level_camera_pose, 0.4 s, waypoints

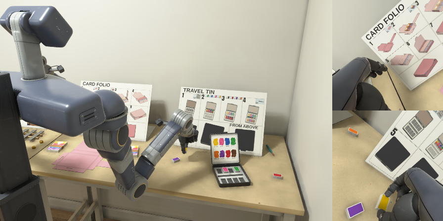R 76 634 1114, 2 100 8, 29 -8 95, 16, tips 15 25 124, 15 66 125, 7 44 64, -10 41 57, -22 42 52. L -526 457 1329, 0 100 -1, -30 -1 -95, 96, tips 15 12 123, 21 -106 124, 4 -106 125, -13 -107 122, -28 -104 102. Base. Camera 695, -1 37 93, 100 2 0
R519658528502600508529492595016t500500500i500500500m500500500r500500500l500500500 L369614582500600499470499405096t500500500i500500500m500500500r500500500l500500500 B500500500

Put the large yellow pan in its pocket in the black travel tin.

R534657509502599514515486598002t501508499i501491498m500500499r499501499l500501499
